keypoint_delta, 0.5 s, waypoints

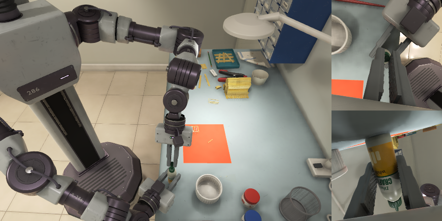R 5 696 347, 54 26 80, -83 0 56, 30. L -5 613 326, -9 86 -50, -99 0 17, 9. Camera 739, -3 73 68, 100 4 0

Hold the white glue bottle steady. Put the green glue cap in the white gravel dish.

R500500500528500481473500518 L505496498509500498491500501
